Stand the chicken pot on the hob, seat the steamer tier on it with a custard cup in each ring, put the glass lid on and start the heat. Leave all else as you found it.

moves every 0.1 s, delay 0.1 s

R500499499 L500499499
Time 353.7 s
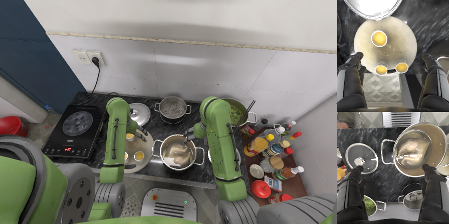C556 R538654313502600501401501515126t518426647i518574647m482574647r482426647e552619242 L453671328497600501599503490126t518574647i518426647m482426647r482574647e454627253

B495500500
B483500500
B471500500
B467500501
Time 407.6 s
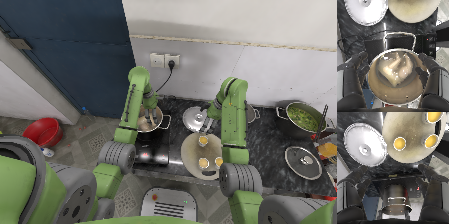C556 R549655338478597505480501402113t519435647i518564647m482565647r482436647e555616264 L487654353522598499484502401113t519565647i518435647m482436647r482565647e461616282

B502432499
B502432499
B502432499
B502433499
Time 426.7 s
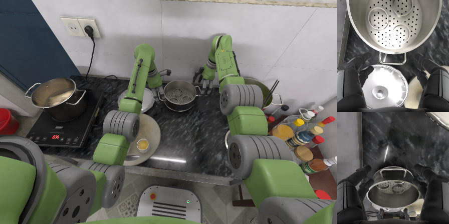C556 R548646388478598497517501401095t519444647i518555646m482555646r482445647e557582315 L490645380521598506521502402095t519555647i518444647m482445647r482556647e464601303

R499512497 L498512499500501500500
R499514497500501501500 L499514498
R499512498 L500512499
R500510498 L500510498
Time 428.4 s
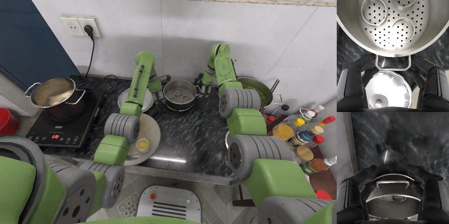C556 R549655388477597497515501401065t519458647i518539646m482538646r482462647e557587315 L489653381521598506520502402065t519542647i518461647m482462647r482538647e464605303

Rt500505500 Lt500496500
Rt500505500 Lt500499500
Ri500495499m500495499r500506499 Lt500494499i500510498m500510498r500490498
Rt500509498i500485497m500485497r500515497 Lt500485497i500522495m500521495r500479495
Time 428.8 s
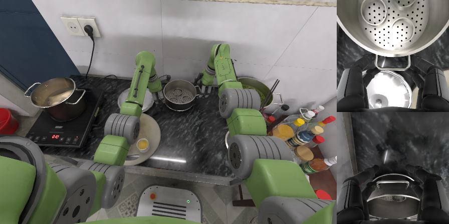C556 R549655388477597497515501401055t519464647i518535646m482536646r482464647e557587315 L489653381521598506520502402059t519539647i518464647m482465647r482536647e464605303

Rt500501500i500501500m500500501r500501500 Lt500479495i500529492m500528492r500472492
Rr500497501 Lt500487497i500518495m500514496r500486496
Ri500508502m500507502r500493502 Lt500488498i500513498m500505500r500495500
Rm500504500r500495500 Lt500492499i500507500m500494503r500506503
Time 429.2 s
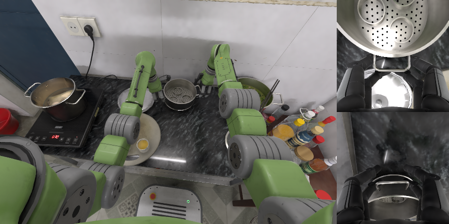C556 R549655388477597497515501401051t519466647i518533646m482533647r482466647e557587314 L489654380521598506520501402042t519532645i518474644m482489641r482512641e464605302

R500498497m500501500r500497500 Lt500494500i500504501m500491504r500508504
R500497497 L500498499t500496500i500503501m500490503r500510503
R500495497e500495501 L500494499t500497500i500503500m500491502r500508502e500495502
R500490498r500501500e500490501 L500489499t500498500i500503500r500507501e500490501
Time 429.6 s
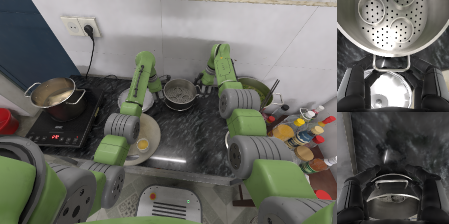C556 R549654388477597497515501401054t519465647i518535647m482535647r482462647e557587314 L489653380521598506520501402046t519532646i518470646m482479645r482521645e464605303

R500484498e500484501 L500484498i500503500m500496501e500485501
R500479497m500499499r500502499e500480501 L500480498t500498500i500502500m500497501r500503501e500482502
R500475497r500503499e500477501 L500476499m500497501r500502501e501478502
R500472498r500503499e500475501 L500472499t500498500r500502501e500475503
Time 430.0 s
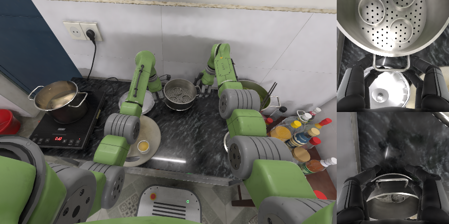C556 R549654388477597497515501401054t519465647i518535647m482536647r482463647e557588314 L490653380521598506520502402048t519533647i518469647m482474646r482526646e464606302

R500473498e500475501 L500473498e500476502
R500476497m500498500r500503500e500475501 L500477498i500502500e500477502
R500477497r500503500e500475501 L500478499e500477502
R500476498e500475501 L500476499m500499500r500501500e500477503
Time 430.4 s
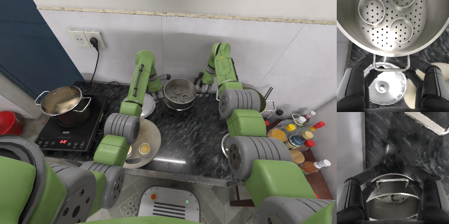C556 R549653388477597497515501401054t519465647i518535647m482536647r482464646e557588314 L490652380521598506520502402048t519533647i518469647m482473647r482527647e464606302

R500476498r500503500e500476501 L500476499e500478502
R500477497m500497500e500477501 L500478498e500479502
R500477497r500504500e500477501 L500478498e500478502
R500478497e500477501 L500478499e500478502
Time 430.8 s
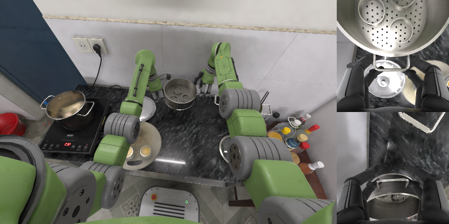C556 R549653388477597497515501401054t519465647i518535647m482536647r482464647e557588314 L490652380521598506520502402048t519533647i518469647m482472647r482528647e464606302

R500478497e500477501 L500477499t500498500e500478503
R500478497e500477501 L500478499e500479502
R500477497m500496500e500476502 L500478499e500478502
R500477497m500496499e500476502 L500477498e500478502
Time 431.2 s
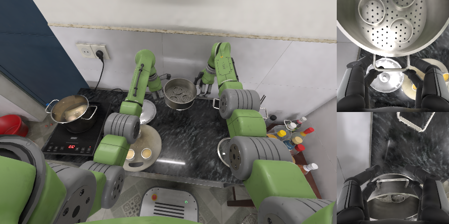C556 R549653388477597497515501401054t519465647i518535647m482536647r482465647e557588314 L490652380521598506520502402049t518534647i518469647m482472647r482528647e464606302

R499479497e500477502 L500478498e500478502
R499479497m500496499e500477502 L500479498e500479502
R500478497m500496499e500477502 L499479499e500479502
R500477498r500504499e500477502 L500478499e500478503
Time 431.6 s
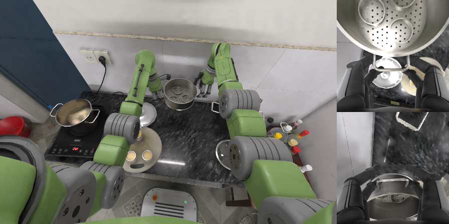C556 R549653388477597497515501401054t519465647i518535647m482535646r482465647e557588314 L490652380521598506520502402049t518534647i518469647m482472647r482528647e464606302

R500479497e500478502 L500479498e500479502
R500478497e500477501 L500478498e500479502
R500478497e500477501 L500478498e500479503
R500478497m500496500e500477502 L500478499e500479503
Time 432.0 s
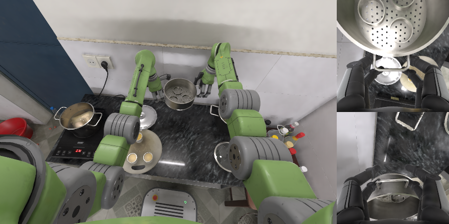C556 R549653388477597497515501401054t519465647i518535647m482535646r482465646e557588314 L490652380521598506520502402049t518534647i518469647m482472647r482528647e464606302

R500480497e500478502 L500481499e500480503
R500483497e500480502 L500484499e500482502
R500489497r500503500e500484502 L500489498e500487502
R500494497e500490502 L500494498e500493502
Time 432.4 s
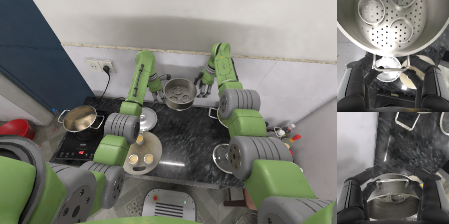C556 R549654388477597497515501401054t519465647i518535647m482535646r482465646e557588314 L490652380521598506520502402049t518534647i518469647m482472647r482528647e464605302

hold
hold
R497499494t500502500i500498500m500497500r500502500 L497498496
R494499489501501500500t500504499i500495499m500495499r500505499 L494498493500501500500
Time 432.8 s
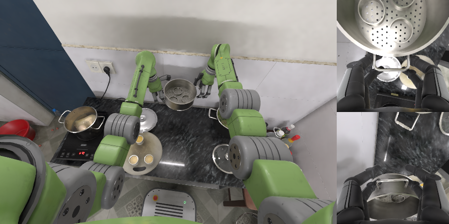C556 R549654388477597497515501401054t519465647i518535647m482535647r482465647e557587314 L490653380521598506520502402049t518534647i518469647m482472647r482528647e464605302

R491500484500503500500t500514497i500481496m500481496r500520496 L491499491500502500500
R490499482500503500500t500523493i500467489m500466489r500534489 L490500490500503500500
R489500481500503500500t500522492i500468487m500465487r500535487 L488501489500503500500
R487501480500503500500t500490503i500513504m500509503r500491503 L486502488500504500500
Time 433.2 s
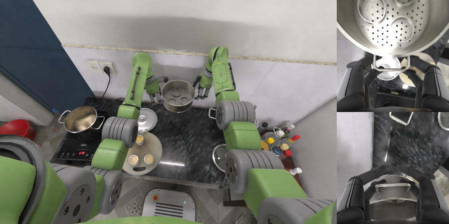C556 R545655382477597499511501401012t519483642i518512641m482522643r482478643e555594308 L486653377521598505517502401049t518534647i518469647m482472647r482528647e462606300

R486502479500504500500i500525508m500515505r500484506 L486502488500504500500
R485503478499504500500m500526507r500474508 L486502488500504500500
R485503477499504500500i500511502m500517503r500483503 L485503487500504500500
R484502476500505500500r500491501 L484503486500505500500
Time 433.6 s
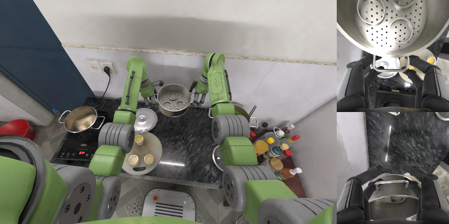C556 R539656374478597500505501400044t519469647i518529646m482534647r482465648e553603300 L480655373521598504511502401049t518534647i518469647m482472647r482528647e460608295

R485502475500505500500r500496500 L483503486500505500500
R484502475499504501500m500499500r500501500 L483503485500505500500
R484502475499504501500m500495499r500505499 L483503485500504500500
R484503475499505500500m500492499r500508499 L484503486499504500500
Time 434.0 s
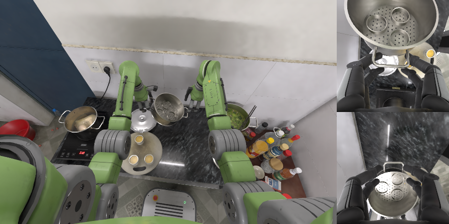C556 R532657364477597502498502400046t519469647i518531647m482540648r482459648e550610290 L473657367522598503503502400047t518533647i518470647m482472647r482528647e457611291

R485503477500505500500m500492499r500508499 L484504487499505500500t500501500i500497500m500496500r500504500
R485503478500504500500m500494499r500506499 L486504487500505500500t500503500i500494500m500493500r500507500
R485502479499503500500r500504499 L487502487500504501500
R487501481499503500500 L488501487500504501500
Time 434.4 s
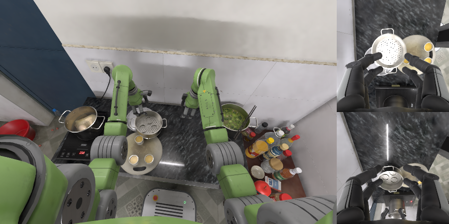C556 R525659355478597504491502400046t519469647i518531647m482532647r482467647e548616281 L466658362522598502497502400050t518533647i518467647m482468647r482532647e454613286

R489501483499503501500 L489502489499503500500t500501500
R490502484500503501500 L490501491500503500500
R491501486500503500500 L492501492500503500500
R494501488 L494501493
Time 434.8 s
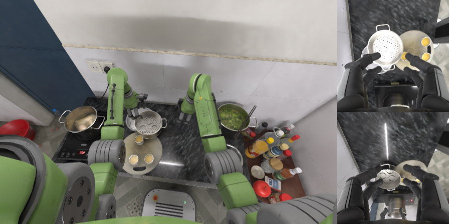C556 R520660348477597504487502401046t519469647i518531647m482531647r482469646e546619275 L461659358522598501492502400053t518535647i518465647m482465647r482535646e453614283

R497500493 L497500496
L499499498
hold
hold
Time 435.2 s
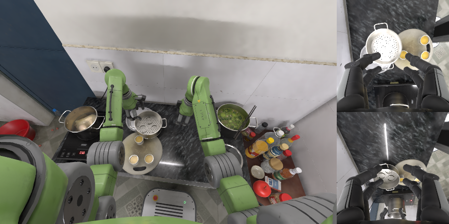C556 R519660346478597504486501401046t519469647i518531647m482531647r482469646e546620273 L460660357522598500491502400053t518535647i518465647m482465647r482535646e453614282

hold
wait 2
R500500499
hold
hold
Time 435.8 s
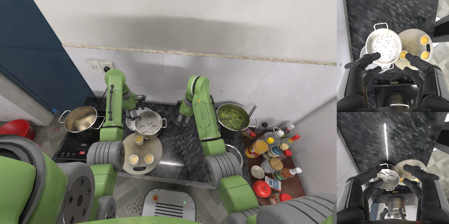C556 R519660346478597504486501401046t519469647i518531647m482531647r482469646e546620273 L460660357522598500491502400053t518535647i518465647m482465647r482535646e453614282

R501499499
hold
B500502500
B500506500
B499513500
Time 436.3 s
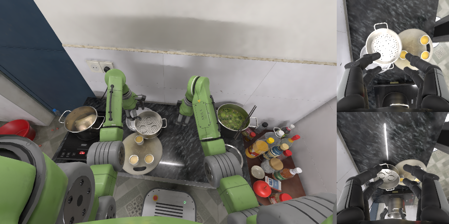C556 R518660346478597504486501401046t519469647i518531647m482531647r482469646e545620273 L460659357522598500491502400053t518535647i518465647m482465647r482535646e452614282

B498520500
B498527501
B498534501
B498540501
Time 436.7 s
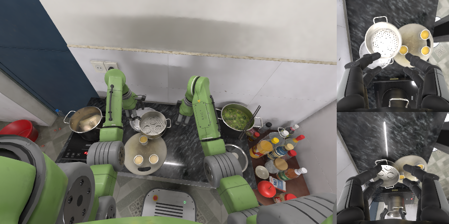C556 R518660346477597504486501401046t519469647i518531647m482531647r482469646e546620273 L459659357521598500491502400053t518535647i518465647m482465647r482535646e453614282

B497545500
B497549500
B496554501
R499499499 B496557501
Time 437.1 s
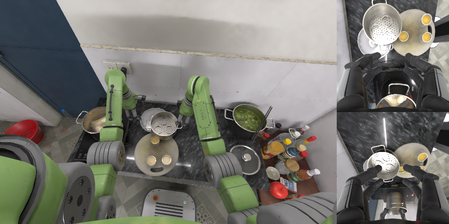C556 R518660346478597504486501401046t519469647i518531647m482531647r482469646e548620272 L460659357522598500491502400053t518535647i518465647m482465647r482535646e455614282

B496560501
B496562501
B496564501
B496564501
